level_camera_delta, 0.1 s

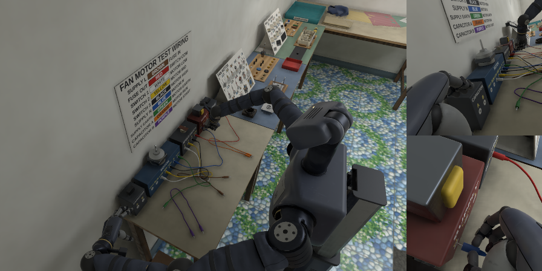R 23 1125 1186, -51 85 -12, 45 38 81, 1, tips 18 34 106, 19 55 108, 7 45 63, -10 43 56, -22 42 51. L -283 1013 510, 36 80 48, 13 47 -87, 96, tips 15 12 123, 21 -106 124, 4 -106 125, -13 -107 122, -28 -104 102. Camera 1166, 1 70 71, 100 -1 0

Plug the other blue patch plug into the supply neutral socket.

R498499501500500500499t502511495i502489494m500500500r500500501l500500500 L500500500500500500500
